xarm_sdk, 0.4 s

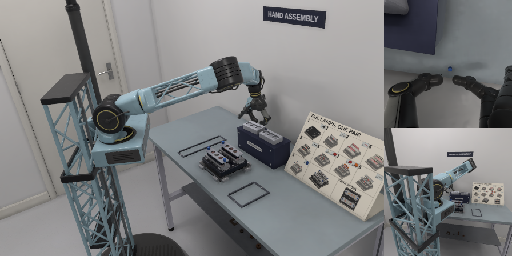R 760 382 78, 11 8 -99, -58 82 0, 18, tips 0 -22 158, 30 125 157, 0 19 160, -30 125 157. Base. Camera 405 -1268 936, -1 89 -46, 99 -4 -10
arm.set_servo_cartesian([759.9, 382.2, 78.2, 179.9, 8.1, -144.9])
arm.set_gripper_position(103)
arm.move_thumb(0.0, -22.3, 158.1)
arm.move_index(30.3, 124.6, 156.8)
arm.move_middle(0.0, 19.3, 160.2)
arm.move_ring(-30.3, 124.6, 156.9)
base.move(0.0, 0.0, 0.0)

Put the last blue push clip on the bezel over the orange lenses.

arm.set_servo_cartesian([773.6, 399.9, 44.7, 180.0, 9.2, -146.4])
arm.move_thumb(0.0, -22.4, 158.2)
arm.move_index(30.3, 124.6, 156.7)
arm.move_middle(0.0, 19.2, 160.1)
arm.move_ring(-30.3, 124.7, 156.8)
base.move(0.1, 0.0, 0.0)
